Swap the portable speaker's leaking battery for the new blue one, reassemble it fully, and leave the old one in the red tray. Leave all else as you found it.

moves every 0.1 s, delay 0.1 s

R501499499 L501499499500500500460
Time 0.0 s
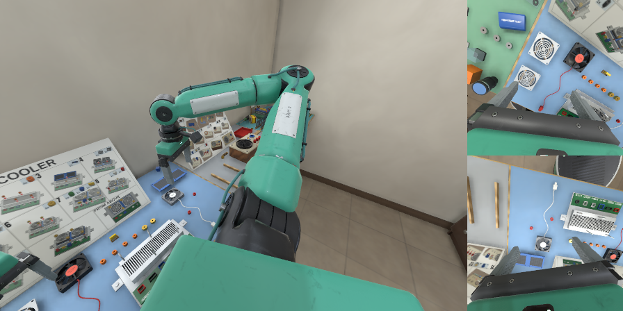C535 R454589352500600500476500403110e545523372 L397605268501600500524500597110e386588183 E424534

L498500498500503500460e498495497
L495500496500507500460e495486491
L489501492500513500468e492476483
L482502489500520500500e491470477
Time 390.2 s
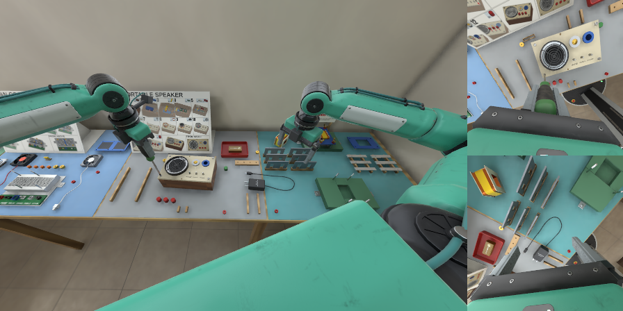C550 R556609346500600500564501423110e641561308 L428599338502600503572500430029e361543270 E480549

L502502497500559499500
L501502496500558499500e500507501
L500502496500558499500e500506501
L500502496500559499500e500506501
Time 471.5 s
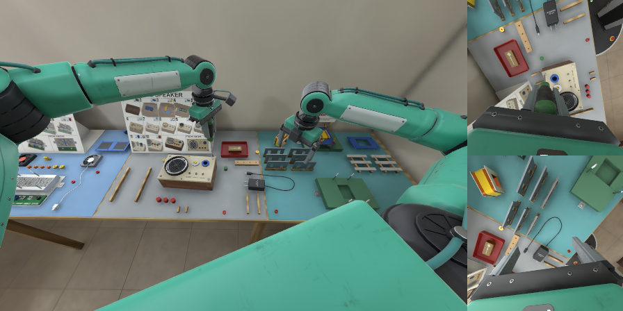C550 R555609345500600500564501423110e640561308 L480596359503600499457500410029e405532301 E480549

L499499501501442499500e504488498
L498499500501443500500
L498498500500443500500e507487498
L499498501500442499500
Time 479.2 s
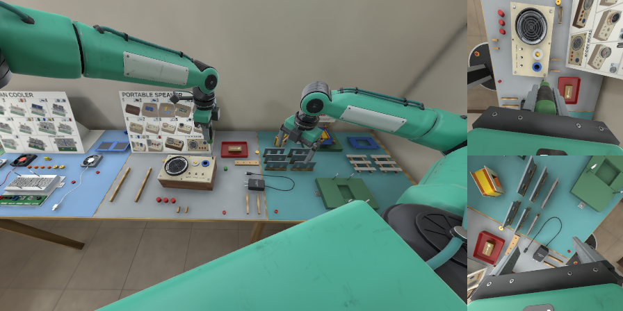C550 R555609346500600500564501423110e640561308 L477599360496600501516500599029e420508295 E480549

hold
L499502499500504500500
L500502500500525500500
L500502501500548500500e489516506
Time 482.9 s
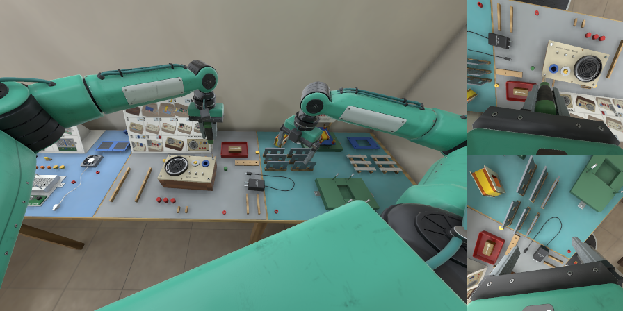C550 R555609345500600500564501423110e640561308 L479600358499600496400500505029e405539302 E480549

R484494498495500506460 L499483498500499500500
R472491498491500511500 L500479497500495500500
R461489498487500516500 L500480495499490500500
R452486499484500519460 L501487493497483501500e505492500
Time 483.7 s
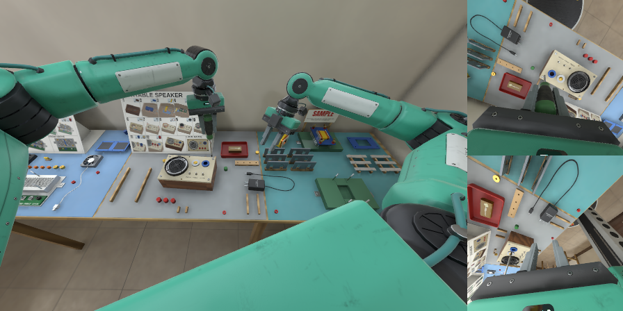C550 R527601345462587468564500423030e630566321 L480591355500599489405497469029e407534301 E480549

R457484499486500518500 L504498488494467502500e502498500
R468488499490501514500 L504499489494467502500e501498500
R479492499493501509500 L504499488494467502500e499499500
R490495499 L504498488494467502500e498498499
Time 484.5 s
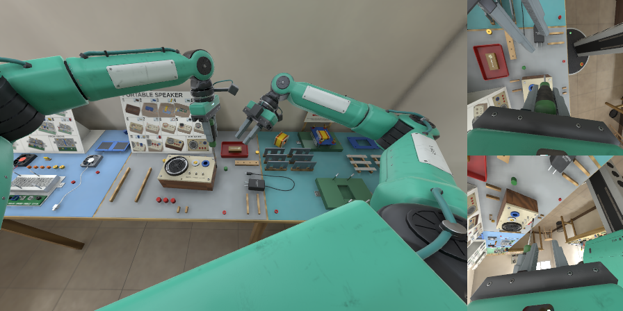C550 R506594345439562450564500423030e620573328 L484591346513596475476479405029e405530300 E480549

L505498490495466499500e488497494
L505499491495466497500e484497492
L506499491497466495500e481497490
L506498491498467494500e480495488
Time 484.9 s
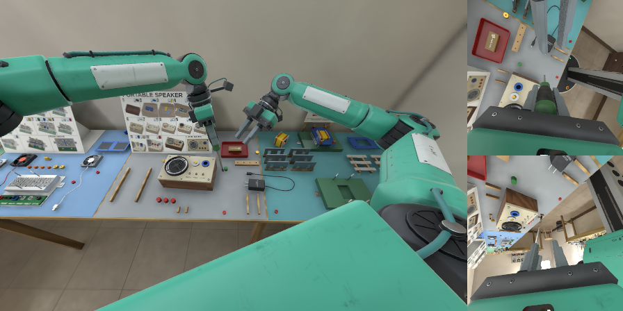C550 R506594345439561450564500423030e620573328 L487591343526594478524471407029e399528296 E480549

L506497492498467493500e480492486
R500499499 L505497493498467493500e483489486
L505498493499466493500e485485485
L505498493499466493500e490481485
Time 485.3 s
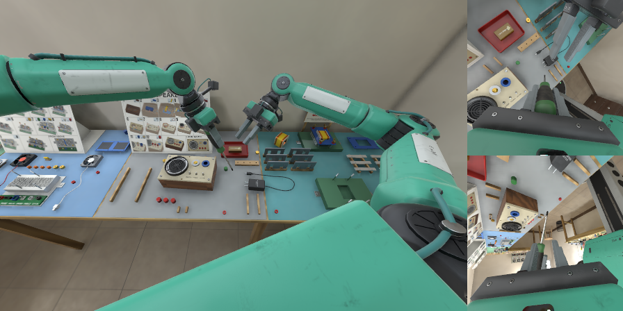C550 R506594345439561450564500423030e620573328 L489590340543590492562465430029e391524290 E480549

L504497493499467493500e496475485
L504497493498467493500e504467484
L503497493498467493500e515458483
L503498493498467494500
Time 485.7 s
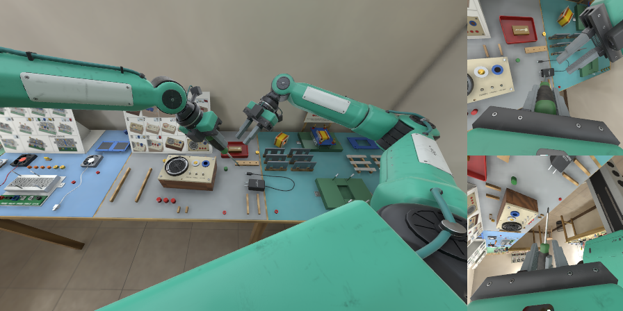C550 R506594345439561450564500423030e621573328 L492590338550585515584456469029e389512283 E480549

L503498494499468494500
L502498494499473495500
L501498495499479496500
L499501497499486497500
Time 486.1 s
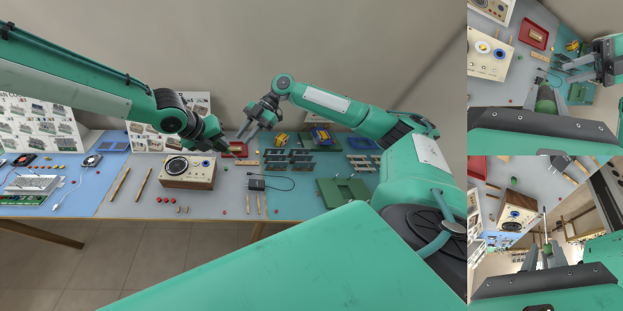C550 R506594345439561450564500423030e620573329 L493590336546582535585448509029e407487274 E480549

L499504498499493498500
L498504498
L498501498500499500500
L500499498
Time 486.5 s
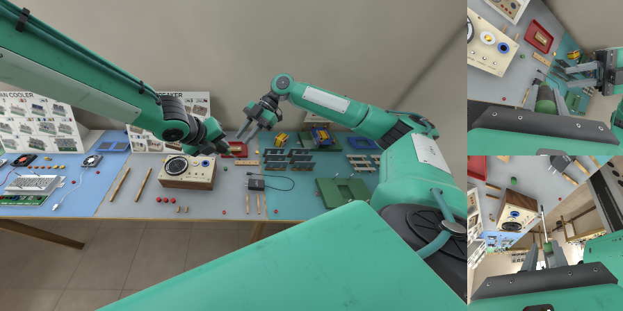C550 R506594345439561450564500423030e620573329 L492591336543581540581446521029e422478269 E480549

hold
hold
hold
hold
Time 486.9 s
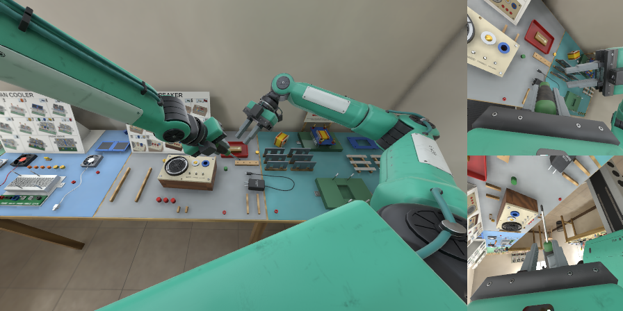C550 R506594345439561450564500423030e620573329 L493591336543581540582446521029e423478269 E480549

R495503495500500500490
R492506491
R489509488
R487511487
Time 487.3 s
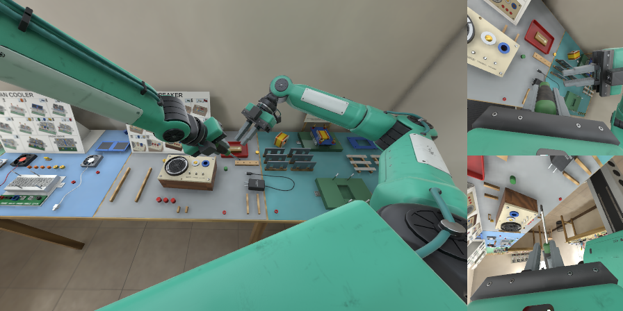C550 R505595344439561450564500423020e619574329 L493591336543581540582446521029e423478269 E480549

R486512486
R486512486e494503504
R488510488
R491507491
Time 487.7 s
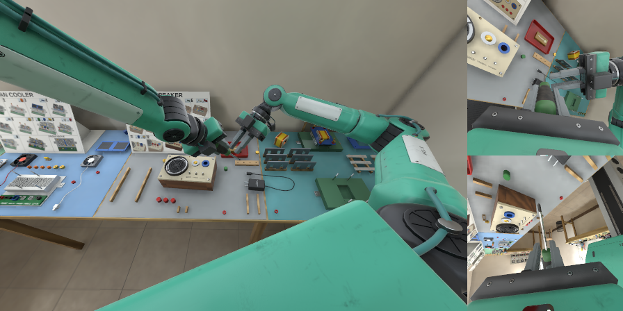C550 R499601339439561450564500423020e617576330 L493591336543581540582446521029e423478269 E480549

R495504494
hold
hold
R499499499501500499480
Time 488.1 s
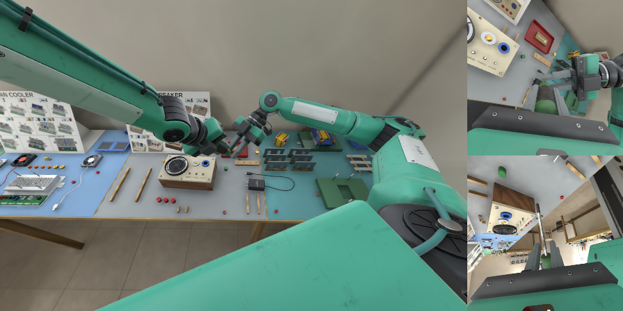C550 R497603336439561450564500423020e616577331 L493591336543581540582446521029e423478269 E480549

hold
R499499499500500500500
R500499498
hold
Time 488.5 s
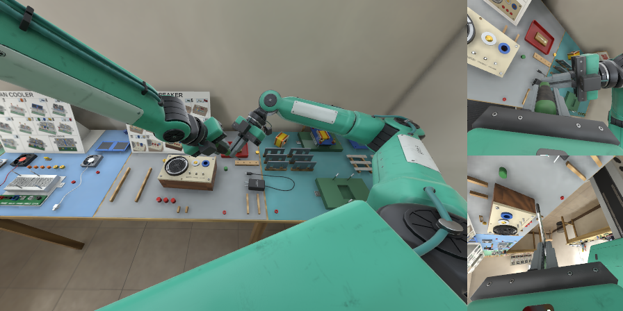C550 R497603337439562450564500423005e616577331 L493591336542581541582447522029e424478269 E480549

hold
hold
hold
L499499498500500499526
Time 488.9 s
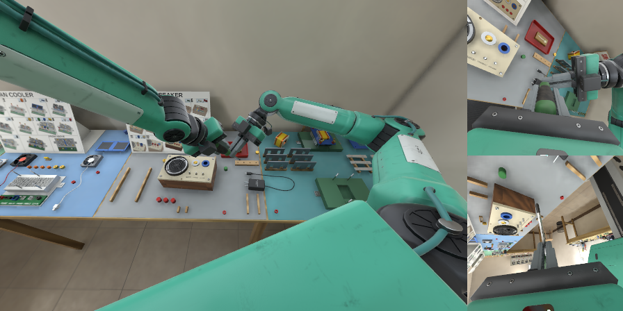C550 R497603336439562450563500423005e616577331 L493591336542581540582447522029e423478269 E480549

hold
hold
hold
hold
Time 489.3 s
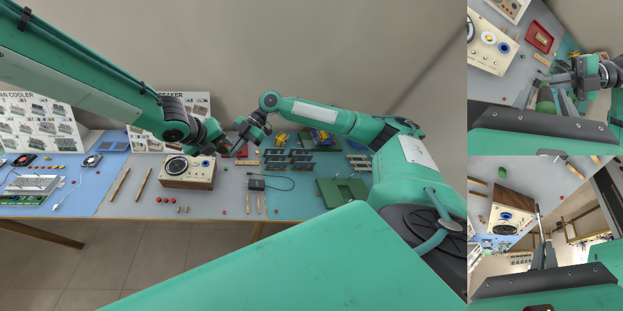C550 R497603336439562450564500423005e616577331 L492591335543581540581446522055e423478269 E480549

hold
hold
L497494496
L494488493
L489481489e475498488
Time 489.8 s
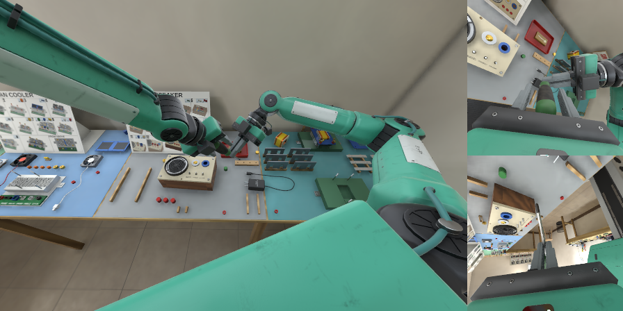C550 R497603336439562450564500423005e616577331 L491589334543581540581446522055e419478267 E480549

L486475486e467498483
L486472485e461502482
L486473486e461504482
L488479488e469505486
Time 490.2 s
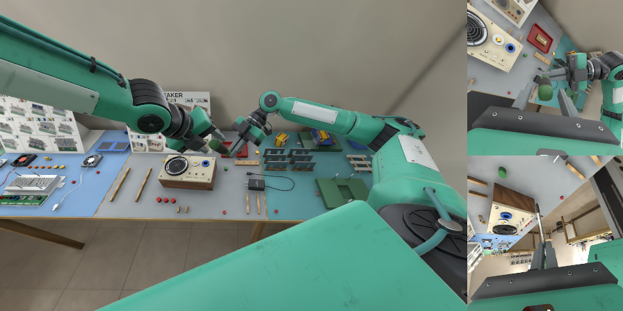C550 R497603336439562450564500423005e616577331 L486579330543581541581446522055e409476261 E480549

L492486491e479504491
L497493495e489504497
L499497498e495503501
Le498502503
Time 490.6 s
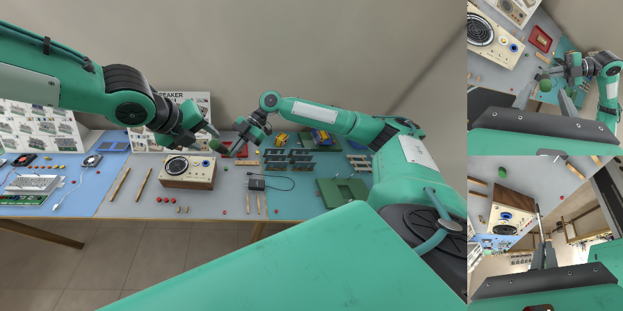C550 R497603336439562450564500423005e616577331 L484574327543581540581446522055e400477256 E480549

hold
R500499499 L499500498501501500475
R501499502500504499500 L495503497501505502500
R504500506500510497500 L490507497501509504500
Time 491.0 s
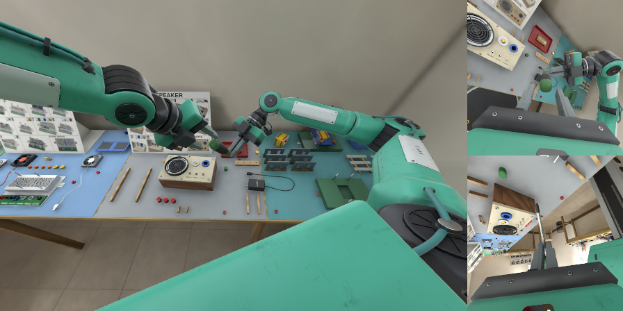C550 R497603337439562450563500423005e616577331 L483574327543581540582446520034e399477256 E480549

R507502512499519495500 L482513496502516506500
R510504517499525493500 L476517495502523508500
R513504521499530492500 L471521494503528510500
R515504522499532492500 L468523494503531512500
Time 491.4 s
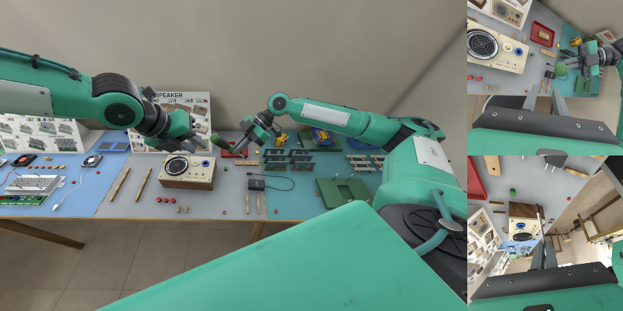C550 R501605343432567469537495407005e623574326 L475581326544584530589455495030e384490260 E480549

R517505522499533492500 L467524493503531512500e470541506
R518505522498534491500 L467524493503532512500e477534503
R518504521496534492500 L467523493503532512500
R518504522495534493500 L466524494503531512500
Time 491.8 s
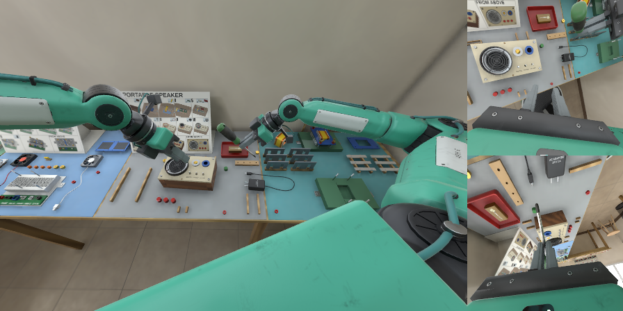C550 R508607353434575501487490401005e630569320 L461591323539591514583472452030e370508262 E480549

R518505521494533494500 L466524494503531512500e490519502
R519505520493534495500 L465524494503532513500e493514502
R519504520492534496500 L465523495503531513500e495513502
R520504519492533496500 L465523495503531512500e495512501
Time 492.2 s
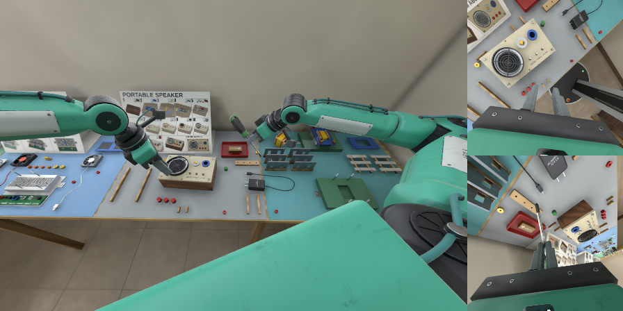C550 R516610363447582524440484422005e633567318 L446602321526597503555488417030e364517263 E480549

R519505519492533497500 L465523496503532512500e496510501
R519504519492534499500 L466524496503531512500e496509501
R519504518491534501500 L470529496503527511500e497511503
R519504517491534502500 L474533497503523509500e499513506
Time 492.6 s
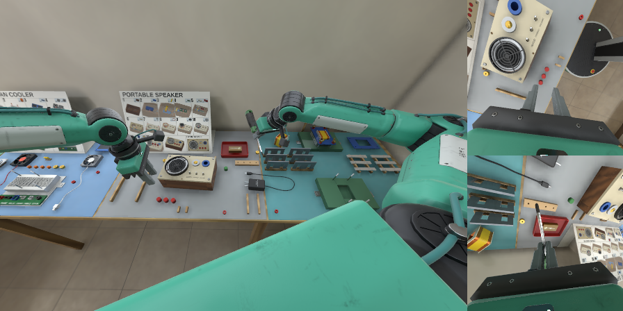C550 R525612372465587535410479463005e631567320 L431613320509600499514498401030e362522262 E480549

R518504517492533502500 L483534498502516506500e499515508
R518504517492533503500 L490532499501509504500e497522508
R519504517492534504500e495500506 L495532499501504502500e496528508
R518503516493533505500 L498530498e498526508
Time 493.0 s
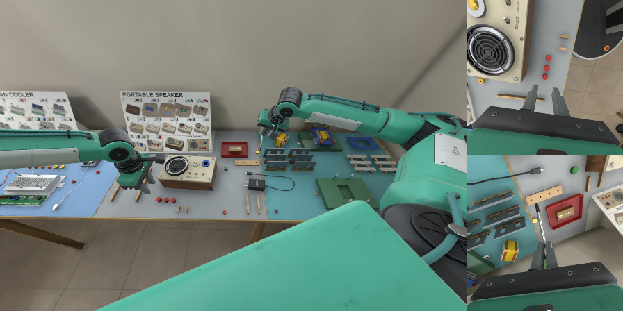C550 R533615380480591537405473514005e629567322 L425627320500600500493500400030e361529265 E480549

R518502516495533506500 L499525498
R518504517496534507500 L500519498500500500500
R518504517496533508500 L501510499
R517504518497533508500
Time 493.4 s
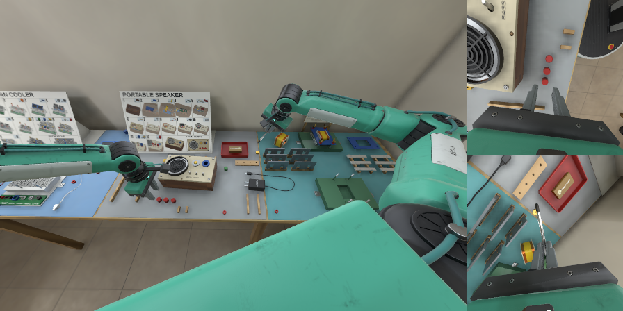C550 R541617388490592537427468560005e628568323 L424638320500600500492500400030e360538267 E480549

R516507522498533508500
R514511526498530508500
R511513530499526507500 L499499499
R508516532500522505500e485508512
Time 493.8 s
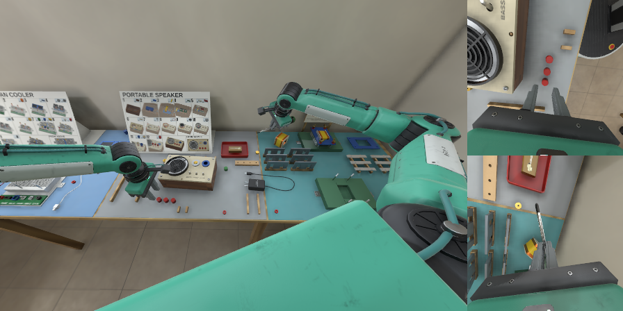C550 R548622400496593536471465589005e625572325 L424638320500600500492500400030e360538268 E480549

R505518533501518504500e482508514
R503517532502515504500e483507513
R502513525502511503500e485507511
R501508517501508502500
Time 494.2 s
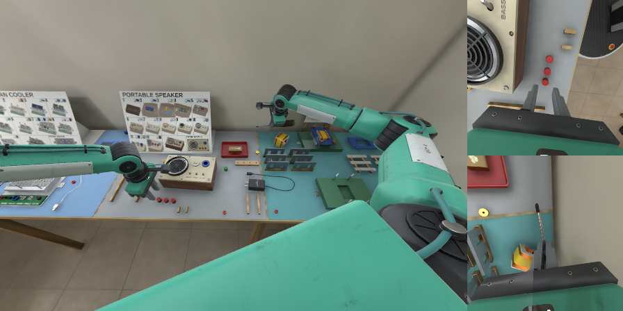C550 R550629413499593537493463593005e620574329 L424638320500600500492500400030e360538268 E480549

R500504509
R499500502501501500500
hold
hold
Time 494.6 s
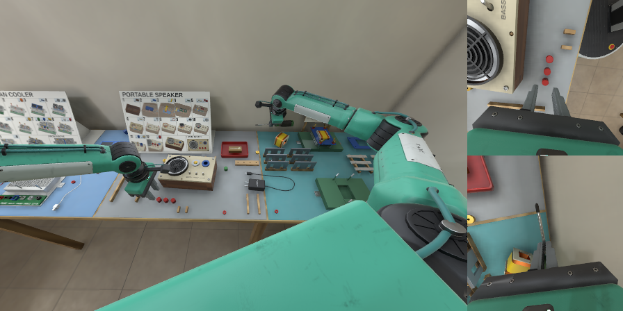C550 R550631416500593538499462593005e617575331 L424638320500600500492500400030e360538267 E480549

hold
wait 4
R500497499
hold
hold
